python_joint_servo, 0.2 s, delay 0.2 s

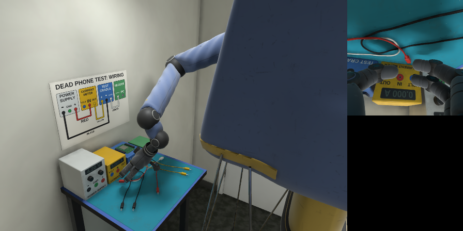R joints 71 16 -118 118 -67 -69 89, 568 49 56, 59 13 -80, -20 98 1, 23, tips 0 -23 159, 15 22 160, -15 22 160. Torso joints 915. Camera -67 614 660, 53 -77 -35, -82 -57 1
arm.servo_j([1.233, 0.272, -2.063, 2.060, -1.170, -1.206, 1.548])
arm.gripper.move(0.023)
arm.move_thumb(0.000, -0.023, 0.159)
arm.move_index(0.015, 0.022, 0.160)
arm.move_middle(-0.015, 0.022, 0.160)
torso.move(0.915)

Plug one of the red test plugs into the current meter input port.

arm.servo_j([1.278, 0.282, -2.041, 2.040, -1.124, -1.015, 1.452])
arm.gripper.move(0.018)
arm.move_thumb(0.000, -0.019, 0.157)
arm.move_index(0.015, 0.019, 0.159)
arm.move_middle(-0.015, 0.020, 0.159)
torso.move(0.913)
